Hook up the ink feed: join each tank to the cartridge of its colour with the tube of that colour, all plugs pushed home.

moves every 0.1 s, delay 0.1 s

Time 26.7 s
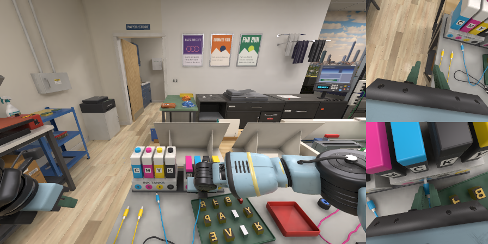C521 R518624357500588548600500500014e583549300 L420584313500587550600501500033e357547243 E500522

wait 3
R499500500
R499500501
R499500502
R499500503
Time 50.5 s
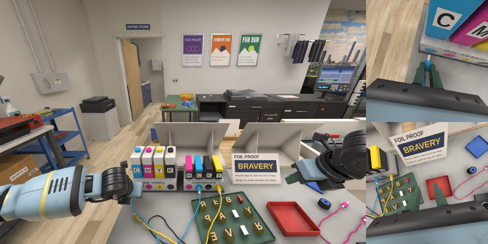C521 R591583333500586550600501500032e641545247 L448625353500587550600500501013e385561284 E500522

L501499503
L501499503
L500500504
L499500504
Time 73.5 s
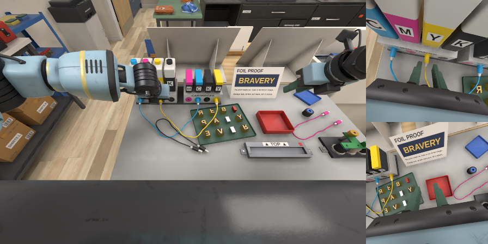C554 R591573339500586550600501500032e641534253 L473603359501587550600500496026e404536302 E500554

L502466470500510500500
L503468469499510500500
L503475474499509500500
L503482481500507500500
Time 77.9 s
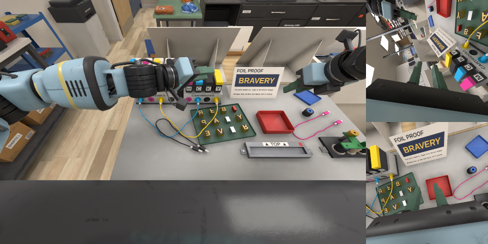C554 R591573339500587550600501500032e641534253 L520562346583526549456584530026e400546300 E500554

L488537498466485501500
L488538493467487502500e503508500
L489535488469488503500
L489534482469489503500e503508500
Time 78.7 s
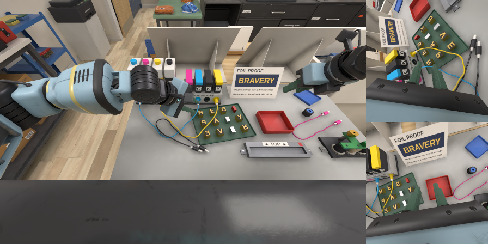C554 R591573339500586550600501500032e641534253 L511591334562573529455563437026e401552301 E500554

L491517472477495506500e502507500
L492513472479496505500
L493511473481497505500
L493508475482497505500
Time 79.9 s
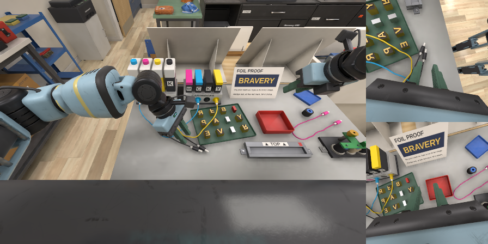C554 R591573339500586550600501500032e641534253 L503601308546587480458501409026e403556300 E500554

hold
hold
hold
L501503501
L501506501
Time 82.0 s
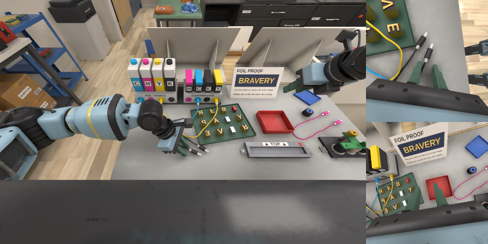C554 R591573339500586550600501500032e641534253 L503620304549586487474501404026e401568296 E500554

hold
hold
L500500500
hold
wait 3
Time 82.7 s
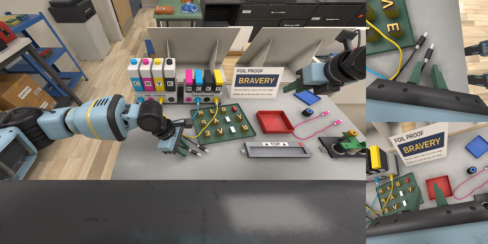C554 R591573339500586550600501500032e641534253 L503620304549586487474501403026e401568296 E500554

hold
L501500501500503500500
L502500502500506500500
L503500502499509500500
L505499502499512500500
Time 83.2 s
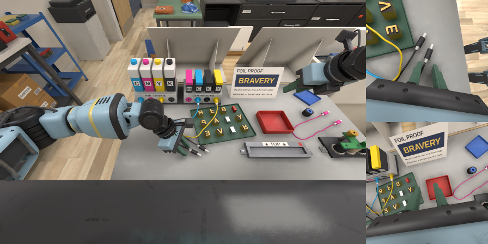C554 R591573339500586550600501500032e641534253 L504620305548586484468500405026e402568297 E500554

L508499500500510500500
L510500497500506500500
L510501495500503500500
L509500495
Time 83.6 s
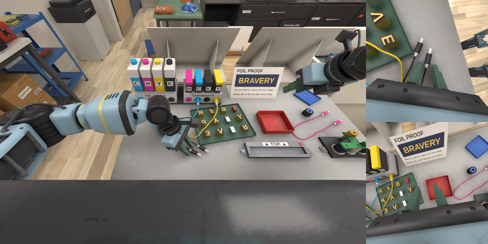C554 R591573339500586550600500500032e641534253 L507620304545586478456500410026e407568299 E500554

L508500496e507497504
L507500497
L504499499
hold
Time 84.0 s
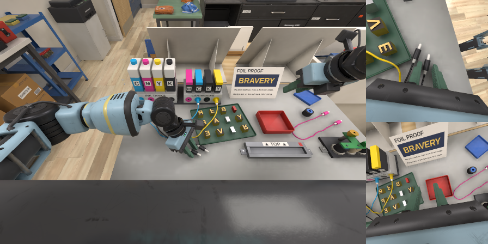C554 R591573339500587550600501500032e641534253 L510620303545586478456500410026e410567300 E500554

hold
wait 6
L501502499
L502503499
L502502500
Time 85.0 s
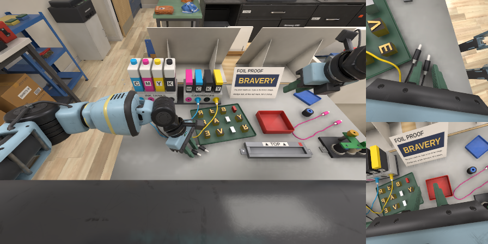C554 R591573339500586550600501500032e641534253 L511620303545586478456500410026e410567300 E500554

L502501500500500500474
hold
hold
hold
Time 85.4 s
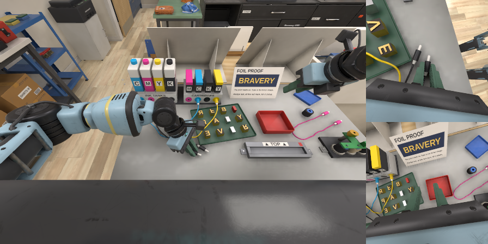C554 R591573339500586550600501500032e641534253 L511620303545586478456500410013e411567300 E500554

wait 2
L500497499
L500492499500499500500
L502485501500497500500
L504481502500496500500
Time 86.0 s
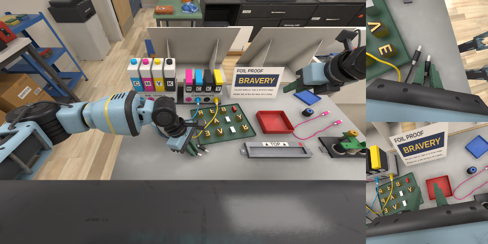C554 R591573339500587550600501500032e641534253 L511618302545586478457500410013e410567300 E500554

L505476503500494500500
L507472504500491501500
L510468506500487500500
L512468508500484500500
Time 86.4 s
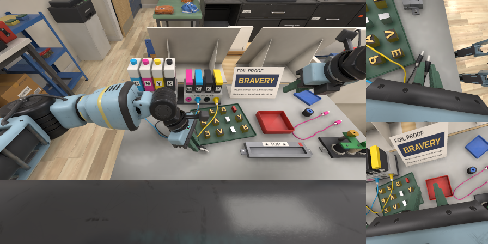C554 R591573339500586550600501500032e641534253 L513608304547587483466500406013e411562302 E500554

L512472509500483500500
L512478510500482500500e509484506
L512484510500482500500
L512487511500482500500
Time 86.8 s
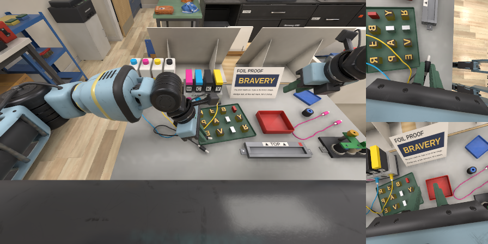C554 R591573339500586550600500500032e641534253 L518596307550587495490500400013e415555305 E500554

L512489511500481500500
L511492512500481500500
L511494513500482500500
L509496513500482500500
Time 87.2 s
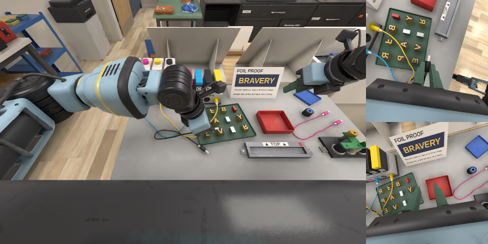C554 R591573339500586550600500500032e641534253 L524592312549587509518500402013e420552307 E500554

L509496513501481500500
L508497514501481500500
L507497515500482500500e515494503
L506498515500482500500
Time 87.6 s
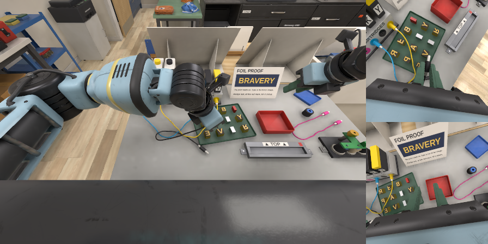C554 R591573339500586550600500500032e641534253 L527590318545587522545500410013e426550308 E500554

L505499517500481500500
L505500518500481500500
L504501519500482500500
L503501521500482500500
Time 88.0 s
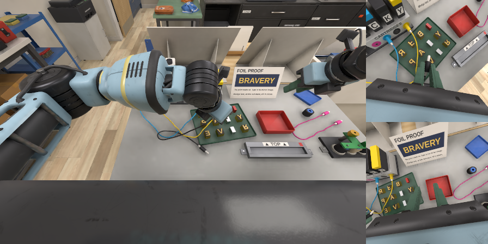C554 R591572339500586550600500500032e641534253 L530589325537587533567500426013e433549309 E500554

L502501522500482500500
L500502524500482501500e515496500
L499503525500481501500
L499504525500482500500
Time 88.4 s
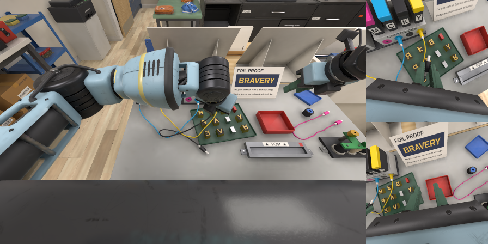C554 R591572339500586550600500500032e641534253 L531590335526587542585500447013e440548309 E500554

L498505526500482500500
L497506527500481500500
L497509527500481500500
L497512527500482500500
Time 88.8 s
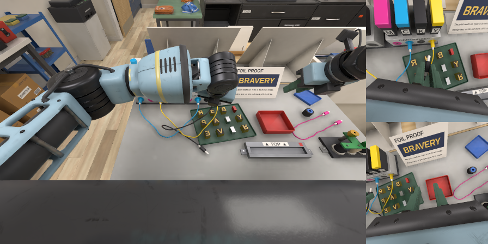C554 R591573339500587550600500500032e641534253 L530592346513587547596500473013e447549308 E500554

L497519526500484500500e519504496
L498526524500486500500
L500529516500492500500
L500530507
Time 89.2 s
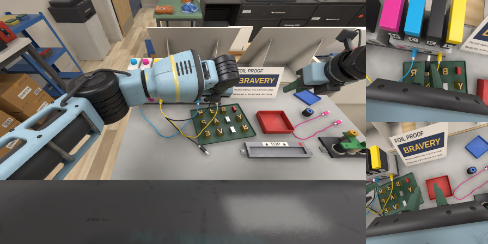C554 R591573339500586550600500500032e641534253 L529600358501588548600500497013e455551306 E500554

L500526503
L501522501
L501515500
L501510500
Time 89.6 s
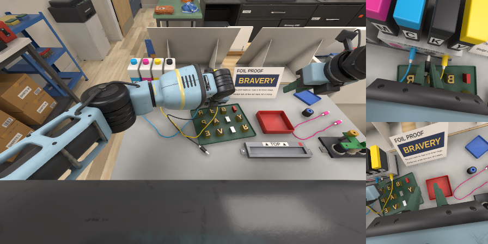C554 R591573339500586550600500500032e641534253 L529612360500588548600500499013e457557305 E500554

L500505500
hold
hold
L500500500
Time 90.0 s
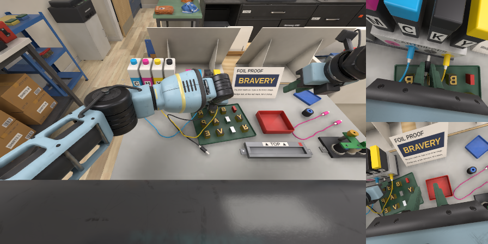C554 R591573339500586550600501500032e641534253 L529614360500588548600500499013e458559304 E500554

hold
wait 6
L500499502
L500499503
L500499503
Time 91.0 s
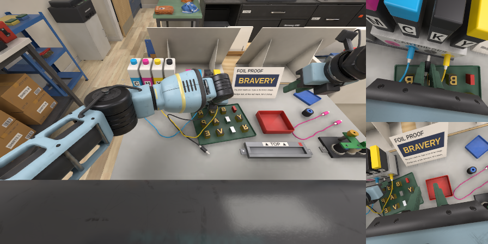C554 R591573339500586550600501500032e641534253 L529614360500588548600500499013e458559304 E500554

L500499503
L500499503
L500499504
L500499504
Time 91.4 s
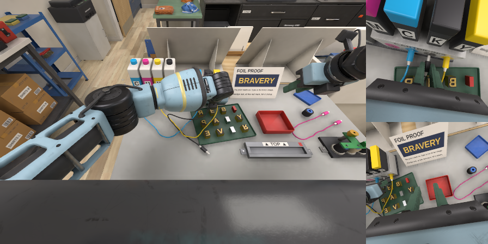C554 R591573339500586550600501500032e641534253 L529614361500588548600500499013e458559304 E500554

L500500504
L500500503
L500500503
L500500504
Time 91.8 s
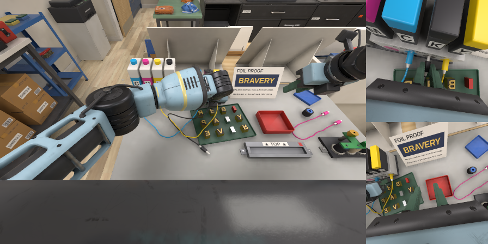C554 R591573339500586550600501500032e641534253 L529614363500588548600500499013e459559304 E500554

L499499505
L499499505
L499499505
L499499504
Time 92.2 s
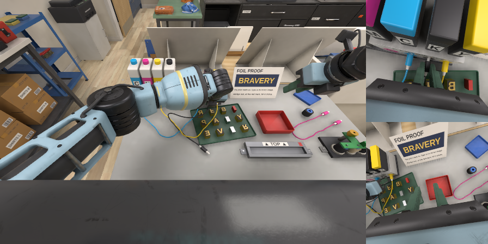C554 R591573339500586550600501500032e641534253 L529614364501588547600500499013e460558304 E500554

L499499505
L500499506
L500499507
L499499507
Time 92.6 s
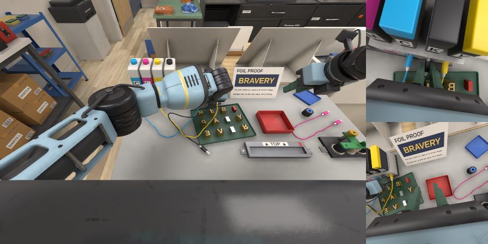C554 R591573339500586550600501500032e641534254 L529614365500588547600500499013e461558304 E500554

L499499508
L499499508
hold
hold
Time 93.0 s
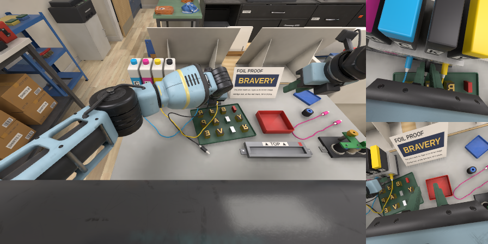C554 R591573339500586550600501500032e641534254 L529614366500588547600500499013e461558304 E500554

hold
L499500503
L499500501
L499500500
L499501499
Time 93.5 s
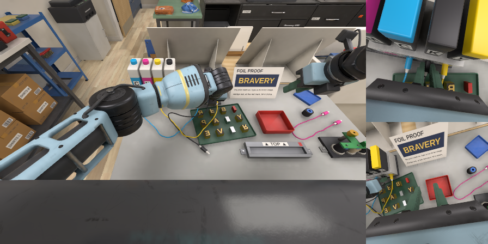C554 R591573339500586550600501500032e641534253 L529614366500588548600500499013e461558304 E500554

hold
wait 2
L499501498
hold
hold
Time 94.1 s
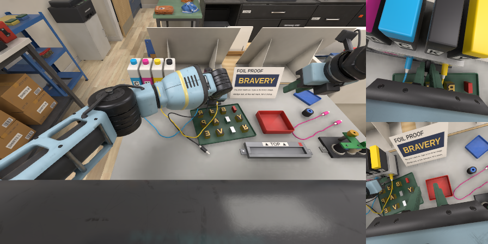C554 R591573339500587550600501500032e641534253 L529614365501587549600500499013e460559304 E500554

L500500500500500500500
hold
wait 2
L500500500500500500514
hold
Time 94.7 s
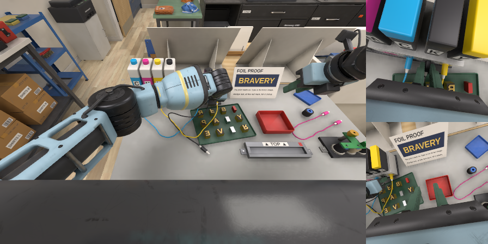C554 R591573339500587550600501500032e641534253 L529614366501587549600500499013e461559304 E500554

hold
hold
hold
hold
L499495497
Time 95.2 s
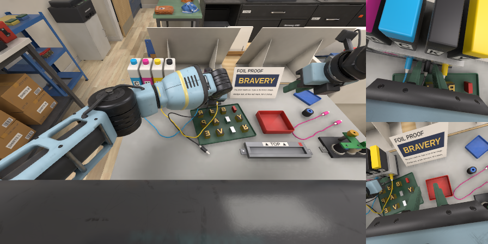C554 R591573339500586550600501500032e641534253 L529614366501587549600500499027e461559304 E500554

L499490495499500500500
L499485493
L501481490500502501500
L501476487500504500500
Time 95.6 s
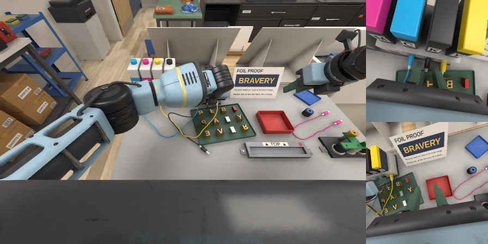C554 R591573339500586550600501500032e641534253 L529609363501588548600500498027e459557305 E500554

L501473483500507500500
L500472479500512500500
L501473476500516500500e478486506
L501477476500517500500
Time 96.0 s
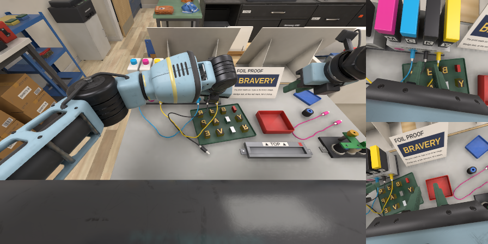C554 R591573339500586550600501500032e641534253 L529597355508587548599500484027e452553307 E500554

L502483478500518500500
L503488479500518500500
L503491480500518500500
L503493479500518500500
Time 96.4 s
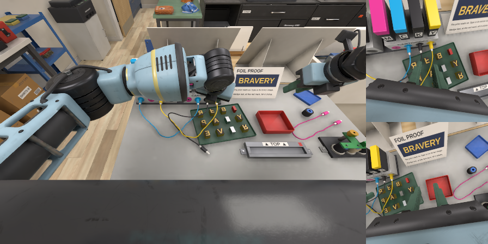C554 R591573339500587550600501500032e641534253 L530590345520587545591500459027e444549308 E500554

L502494479499518500500
L502495480499518500500
L500497482500518500500
L500498482500519499500e485499500
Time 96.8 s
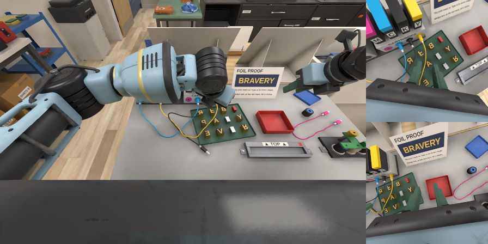C554 R591573339500586550600501500032e641534253 L531588337531587537577500436027e438549309 E500554

L499499482500518499500
L499499483500518500500
L499501484500518500500
L498502485500518500500
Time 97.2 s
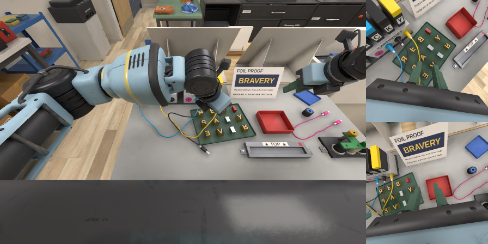C554 R591573339500586550600501500032e641534253 L531587329541587528556500417027e432550309 E500554

L498503484499518500500
L498503485499518500500
L497504486500518500500
L497504485500518500500
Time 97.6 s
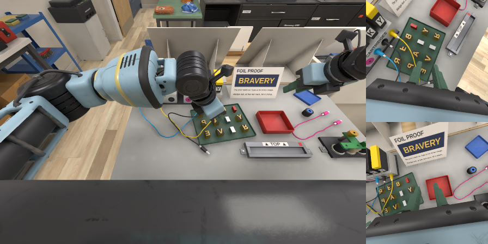C554 R591573339500586550600501500032e641534253 L530589323547587515532499405027e428552308 E500554

L496505485499518500500
L495506485499518500500
L495506485500518500500
L495506486500518500500e494503499
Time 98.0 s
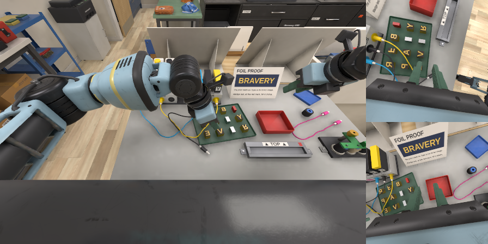C554 R591573339500586550600501500032e641534253 L528591316549587502505499400027e425554307 E500554

L494507487500518500500
L494508487500518500500
L495510487499518500500
L495512487499518500500
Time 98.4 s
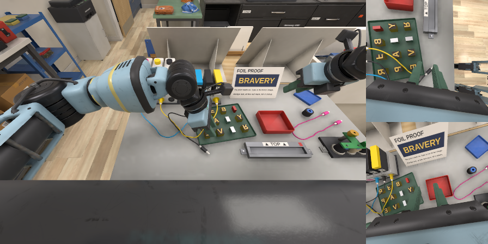C554 R591573339500586550600501500032e641534253 L525594310548587489478499402027e423556307 E500554

L495513488500518500500
L495515489500518500500
L496517490500518500500
L497518492500516500500
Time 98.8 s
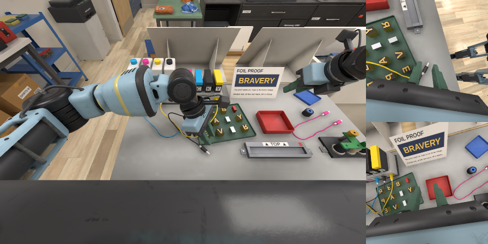C554 R591573339500586550600501500032e641534253 L523600305544587476453499412027e423560306 E500554

L498518494500514500500
L498516496500512500500
L498515497500510500500e504504499
L498513498500507500500
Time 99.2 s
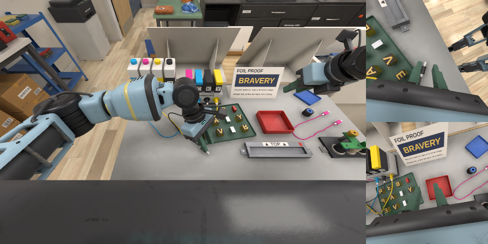C554 R591573339500586550600501500032e641534253 L522607303538587467436499423027e426565305 E500554

L498510499500505500500
hold
hold
L500500500
